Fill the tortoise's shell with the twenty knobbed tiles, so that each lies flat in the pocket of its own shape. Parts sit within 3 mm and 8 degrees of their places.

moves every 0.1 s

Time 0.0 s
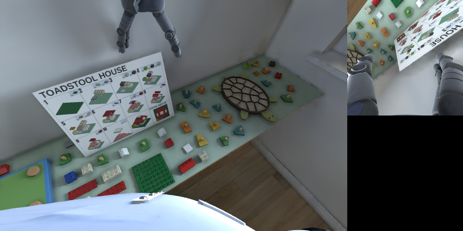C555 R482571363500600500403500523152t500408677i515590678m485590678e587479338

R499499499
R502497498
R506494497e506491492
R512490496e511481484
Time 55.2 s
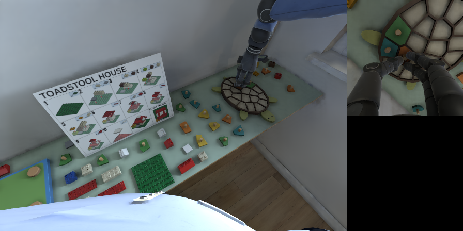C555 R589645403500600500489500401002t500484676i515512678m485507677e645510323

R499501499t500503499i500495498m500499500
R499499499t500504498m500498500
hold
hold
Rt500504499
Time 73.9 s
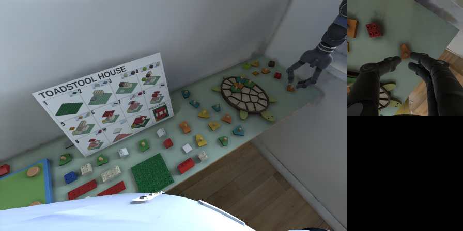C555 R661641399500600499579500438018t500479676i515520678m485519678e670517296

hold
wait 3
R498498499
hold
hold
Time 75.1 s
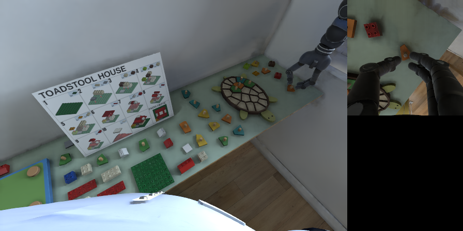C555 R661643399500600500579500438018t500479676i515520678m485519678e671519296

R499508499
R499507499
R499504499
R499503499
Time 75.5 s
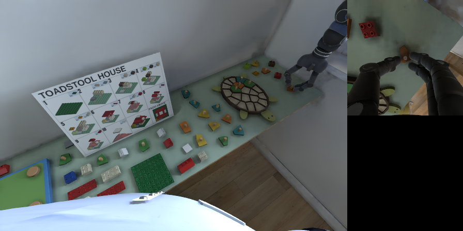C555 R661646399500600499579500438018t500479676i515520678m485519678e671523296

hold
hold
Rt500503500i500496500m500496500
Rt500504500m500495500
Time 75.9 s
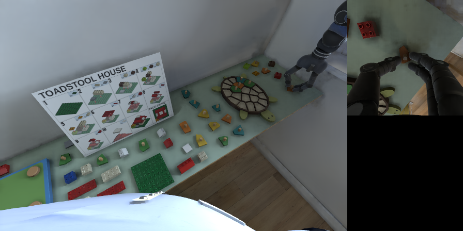C555 R661647399500600500579500438015t500480676i515518678m485517678e671523297

Ri500495500m500495500
Rt500504500i500495500m500495500
Rt500504500i500495500m500495500
Ri500495500m500495500
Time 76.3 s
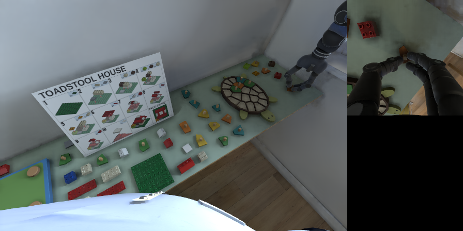C555 R661647399500600500579500438005t500484676i515513678m485511678e671523297

Rt500499500i500500499m500495500
Rt500501499i500498499m500499499
Rt500505498i500496498m500498498
Rt500508497i500494498m500497498
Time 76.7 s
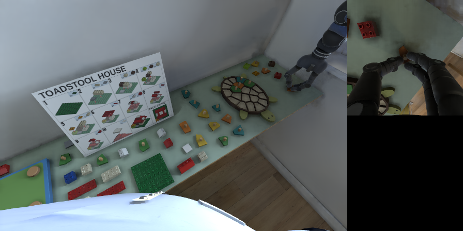C555 R661647399500600500579500438002t500485676i515513678m485508677e671523297

hold
Ri500494498
Ri500493498
hold
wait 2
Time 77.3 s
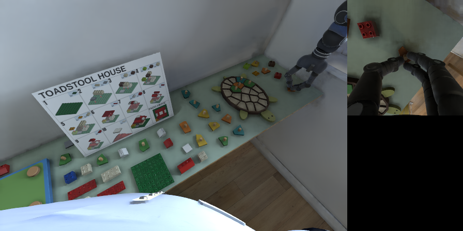C555 R661647399500600500579500438000t500487675i515513678m485506676e671523297

R499494499
R499488499
R499481499500501500500
R498476499500503500500
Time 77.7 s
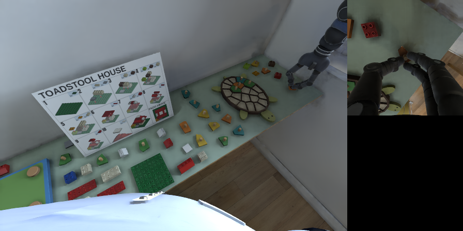C555 R661643399500600500578500438000t500487675i515513678m485506676e671521296

R493472500500509500500
R487471501500515500500
R480478502500517500500t500504499i500492497m500499500
R475486503500518500500
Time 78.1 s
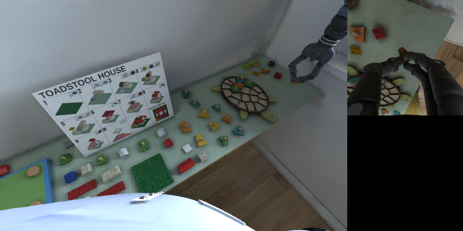C555 R656633400500600500566500424000t500487675i515513678m485506676e671518295

R473494504499518500500
R473497504499518500500
R474499503500518500500e493503511
R474498502500518500500
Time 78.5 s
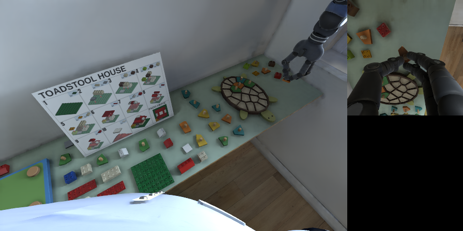C555 R645631402500600500543500410000t500486676i515513678m485505676e669518298

R475497502500517500500
R476498502500517500500e492498511
R477499503500518500500e490492511
R476497503500518500500
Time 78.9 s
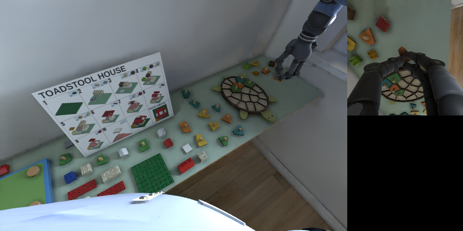C555 R636631403500600500517500402000t500486676i515513678m485505676e665516302

R477498501500518501500
R478499502500517501500
R479499502500518500500
R477498503500518500500e491502511
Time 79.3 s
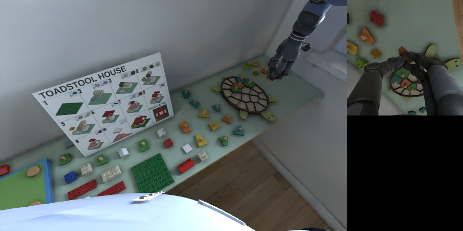C555 R626632404500600500491500400000t500486676i515513678m485505676e663518306

R477498503500518500500e489495511
R478498503500517500500e488492512
R478498503500517500500
R478499502500518500500
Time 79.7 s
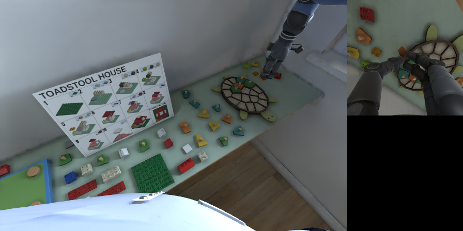C555 R618632406500600500465500406000t500486676i515513678m485505676e659515310

R478499502500518500500i500491497m500499500
R477498503500518500500e491503510
R477498503500518500500e488496511
R476497502500517500500e486491511
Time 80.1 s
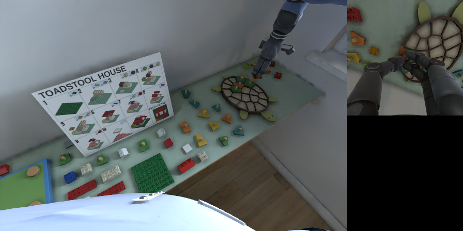C555 R608632407500600500441500419000t500486676i515512678m485504676e655515314

R476497502500517500500
R476499502500518500500
R476499503500518500500
R475498503500518500500e489504511
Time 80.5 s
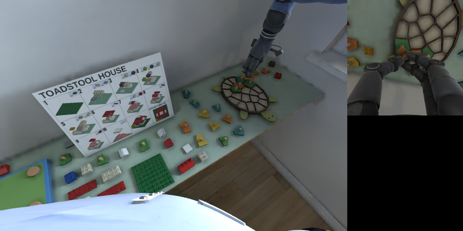C555 R598631409500600500422500438000t500486676i515512678m485504676e651514319

R474498502500518500500
R472499502500518500500e485497512
R472499503500517500500e482492513
R471501504500517500500
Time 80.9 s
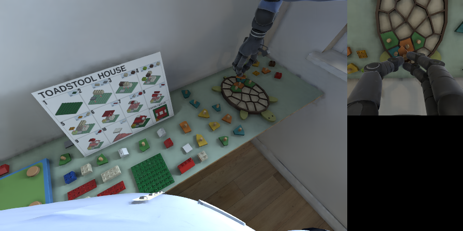C555 R587631410500600500408500460000t500486676i515512678m485504676e644512324

R474508504501517500500
R479515503501515500500
R487516501500509500500e494513510
R493513500500504501500
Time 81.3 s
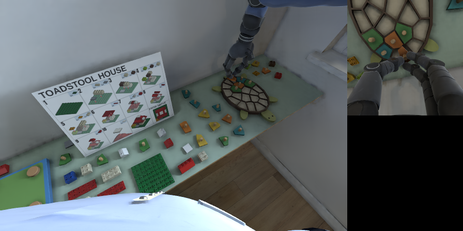C555 R579637411500600500402500480000t500486676i515512678m485504676e640516329

R497510499
R499508498
R499503499
R498502499
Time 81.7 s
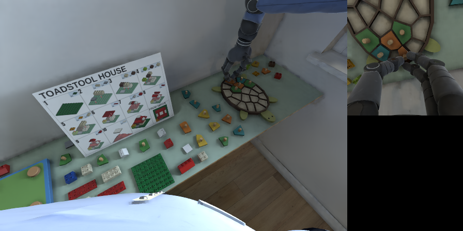C555 R578641411499600500402499481000t500486676i515512678m485504676e640519329

hold
hold
hold
hold
R499499500500500499500
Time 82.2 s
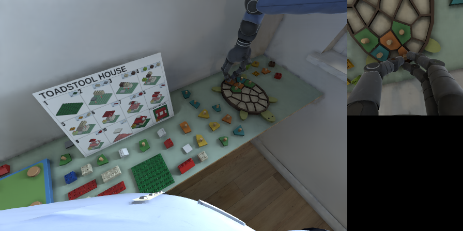C555 R578642411499600500402499481000t500486676i515512678m485504676e640520329

hold
hold
hold
R499498499500500501500
R498499500498500503500
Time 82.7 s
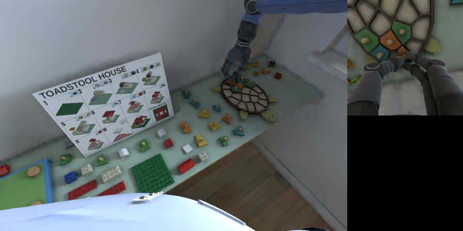C555 R578642411500600500402500481000t500486676i515512678m485504676e640520330

R498500501497500504500
R498500501498499503500
R499500501499500502500
R499500500499500501500
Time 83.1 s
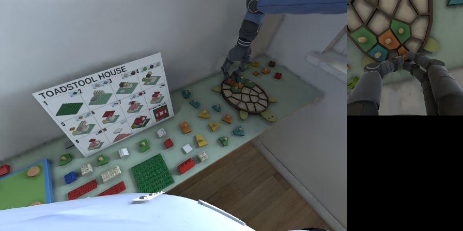C555 R578642412495600497402494481000t500486676i515512678m485504676e640521330

hold
Ri500491496
R499500499
hold
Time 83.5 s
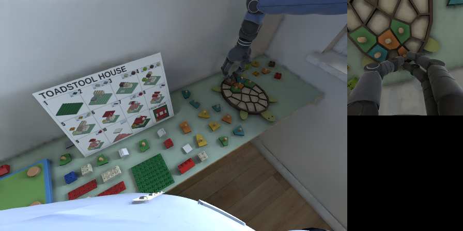C555 R578643412495600496402494481000t500486676i515512678m485504676e640522330

R499500499
R498500500
hold
R499500499
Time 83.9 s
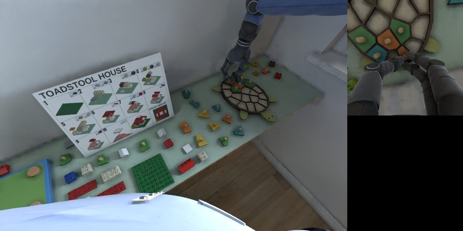C555 R578643412495600496402494481000t500486676i515512678m485504676e640522330

R499500499
R499500499
R499500499
R499500499
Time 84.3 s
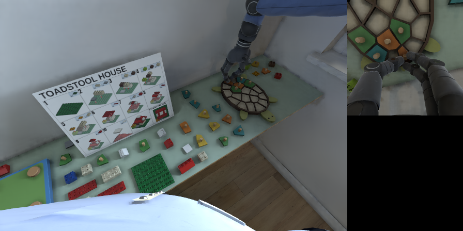C555 R578644412495600496402494481000t500486676i515512678m485504676e640523330

R499501500
hold
R499498499
hold
hold
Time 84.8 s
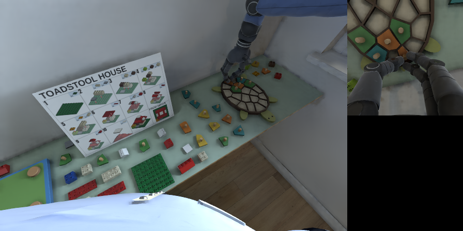C555 R578644412495600496402494481000t500486676i515512678m485504676e640523330

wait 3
Ri500492497
Rt500502500i500497499
Rt500499500i500501500
Rt500498500i500502500m500502500
Rt500497500i500503500m500504500
Rt500496499i500504499m500505500
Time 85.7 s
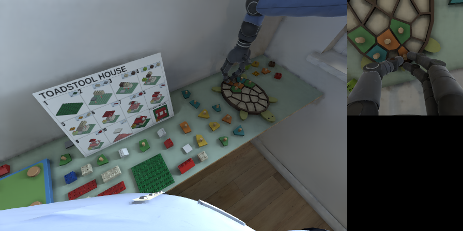C555 R578644412495600496402494481003t500484676i515514678m485505676e640523330

Rt500494500i500505500m500511501
Rt500497500m500511502
Rm500509502
Rm500505501
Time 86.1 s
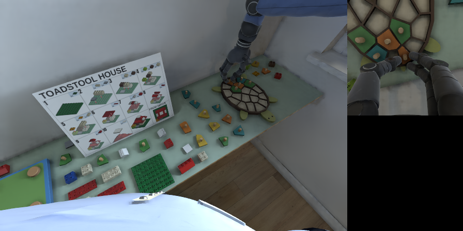C555 R578644412495600496402494481016t500479676i515519678m485517678e640523330

hold
hold
R499494499t500499500m500501500
R499489499
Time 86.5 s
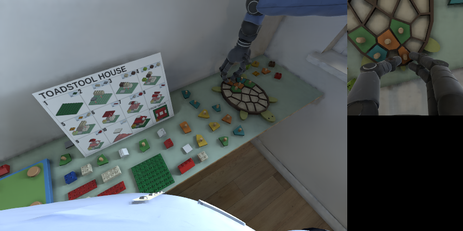C555 R578643412495600496402494481017t500479676i515519678m485519678e640522330

R500483500
R502479502500499500500
R509477508501498499500
R517479516502497498500
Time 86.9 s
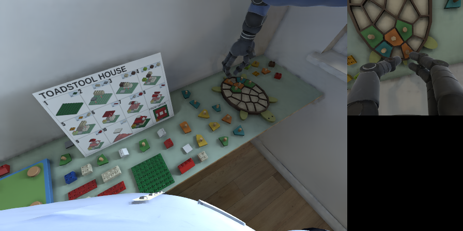C555 R581635415495600497402495479018t500479676i515519678m485519678e641518329

R525486523502495497500
R529494526502494497500e490496506
R531499527502494497500
R532499527502494497500
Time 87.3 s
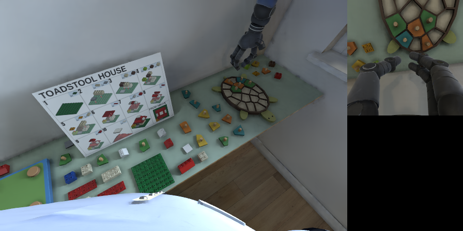C555 R594632426499600499405499470018t500479676i515519678m485519678e637515330

R532499527502493498500
R532499527501493499500
R532499528501493499500
R532499528501493499500e481507515
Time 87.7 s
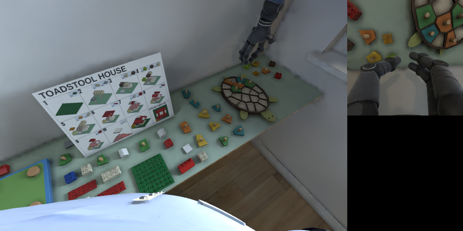C555 R608633438499600500408499460018t500479676i515519678m485519678e633517334

R531499528501493499500
R531499528501493499500
R531500527501494499500
R530501526501495499500
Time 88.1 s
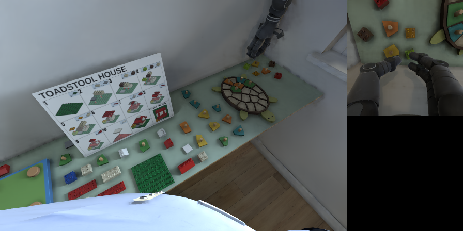C555 R622633450499600500412499452018t500479676i515519678m485519678e623521341

R526505522501495499500
R520509517501496499500
R500502501500500500500
hold
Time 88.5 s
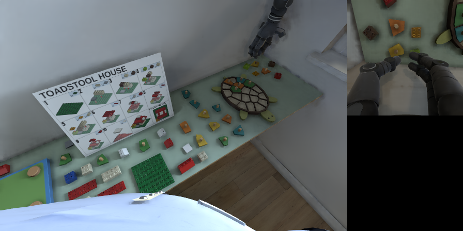C555 R624634453499600500413499451018t500479676i515519678m485519678e620523344

hold
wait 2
R499500499501499502500
R500501500503498505500
R505502501504498506500
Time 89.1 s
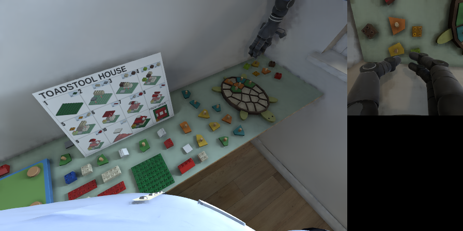C555 R625634452496600502414497449018t500479676i515519678m485519678e623524342

R508502503504498506500
R509505504503498505500
R508507506503499504500
R507509507
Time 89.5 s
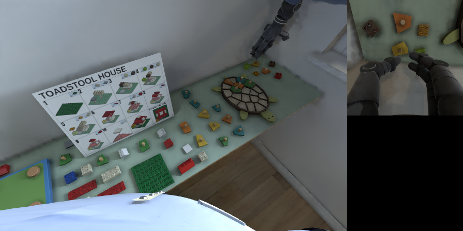C555 R628637455488599506415493447018t500479676i515519678m485519678e627528340

R506509505
R503508503
R502505501
R500502499
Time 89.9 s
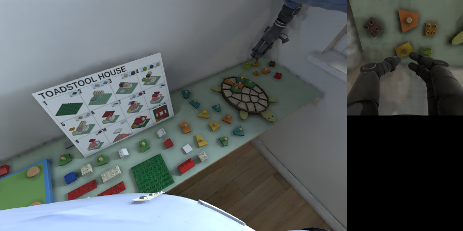C555 R630641457488599506415493447018t500479676i515519678m485519678e625531342

hold
hold
hold
hold
R500499498
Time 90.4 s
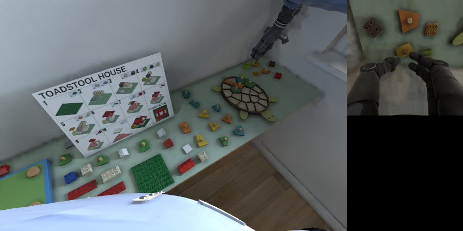C555 R631641457488599507415493447018t500479676i515519678m485519678e626532342

R500499497
hold
hold
hold
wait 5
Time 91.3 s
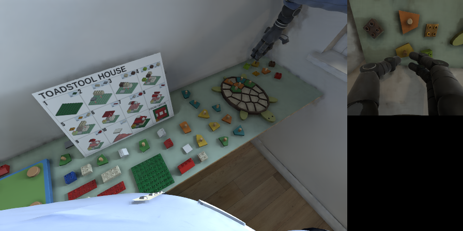C555 R631642457488599507415493447018t500479676i515519678m485519678e626532341

R498501498
R498504498
R499507498
R499508498
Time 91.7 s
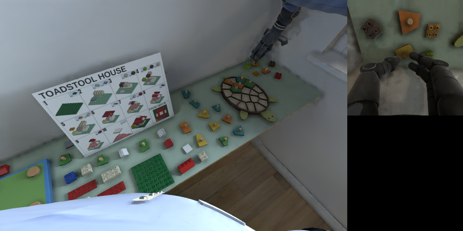C555 R631644456488599507415493447018t500479676i515519678m485519678e626533342

R499507498
R498506499
R498503499
R498502499
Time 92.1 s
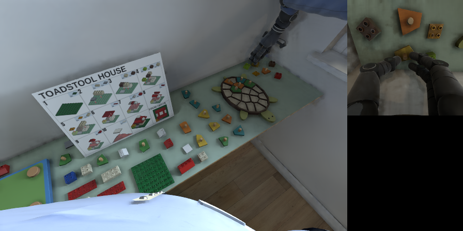C555 R631647456488599507415493447018t500479676i515519678m485519678e626535342

hold
R499499498
Rt500503501i500496500m500496500
Rt500504501i500495500m500495500
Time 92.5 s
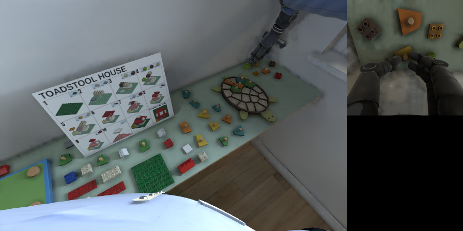C555 R631647457488599507415493447015t500480677i515518678m485518678e627535342

Rt500504500i500495500
Rt500505500i500494500m500495500
Rt500505500i500495500m500495500
Rt500505500i500499500m500495500
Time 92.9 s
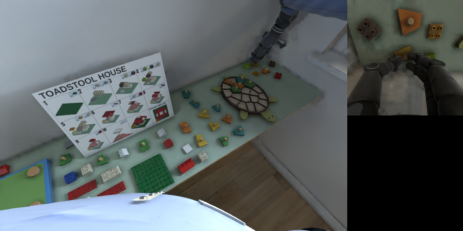C555 R631647456488599507415493447005t500485677i515513679m485512678e627535342

Rt500500499m500495500
Rt500502499i500497499m500499500
Rt500504498i500494498m500499499
Rt500508498i500493498m500497498
Rt500509497i500492497m500496498
